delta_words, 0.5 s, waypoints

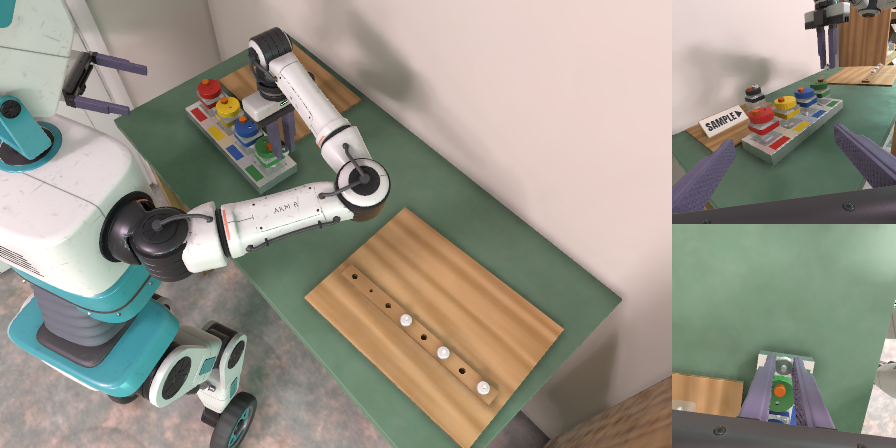R -114 855 737, 0 100 -1, -77 0 -64, 21. L -489 877 941, 97 21 -10, -10 0 -100, 128. Base. Camera 996, 0 84 54, 100 0 0

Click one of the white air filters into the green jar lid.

R left 50 down 5 away 58 tipaway 1 close 8 L right 0 B500500500
